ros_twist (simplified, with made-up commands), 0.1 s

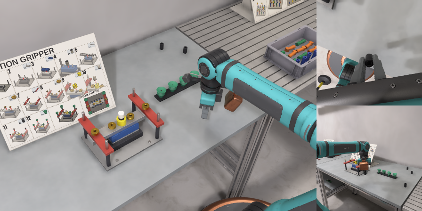R 402 1 104, 0 -1 -100, 66 -75 1, 18. Base. Camera -172 696 1031, 54 -45 -72, -60 -80 4

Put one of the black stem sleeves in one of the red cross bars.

twist: {linear: {x: 0.073, y: 0.185, z: 0.113}, angular: {x: 0.00, y: 0.00, z: 0.00}}
gripper: {position: 0.013}
cmd_vel: {linear: {x: 0.000, y: 0.000}, angular: {z: 0.00}}
